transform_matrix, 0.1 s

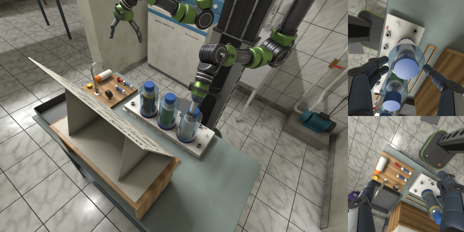R 319 -420 305, 0 0 -100, -61 79 0, 126, tips 0 -75 145, 12 74 146, -12 74 146. L 433 97 227, 0 -1 -100, 96 27 0, 72, tips 0 45 146, 12 -44 147, -12 -44 147. Base. Camera 906 275 750, -57 -32 -76, -60 79 12
right matrix: -0.790 -0.613 -0.003 0.319 -0.613 0.790 0.000 -0.420 0.003 0.002 -1.000 0.305; gripper: 0.126; thumb: 0.000 -0.075 0.145; index: 0.012 0.074 0.146; middle: -0.012 0.074 0.146
left matrix: -0.273 0.962 0.002 0.433 0.962 0.273 -0.007 0.097 -0.007 0.000 -1.000 0.227; gripper: 0.072; thumb: 0.000 0.045 0.146; index: 0.012 -0.044 0.147; middle: -0.012 -0.044 0.147
base: 0.000 0.000 0.000

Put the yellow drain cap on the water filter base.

right matrix: -0.801 -0.599 -0.004 0.322 -0.599 0.801 0.001 -0.422 0.003 0.003 -1.000 0.304; thumb: 0.000 -0.073 0.145; index: 0.012 0.073 0.146; middle: -0.012 0.073 0.146
left matrix: -0.273 0.962 0.001 0.433 0.962 0.273 -0.007 0.096 -0.007 -0.001 -1.000 0.231; gripper: 0.073; index: 0.012 -0.045 0.147; middle: -0.012 -0.044 0.146
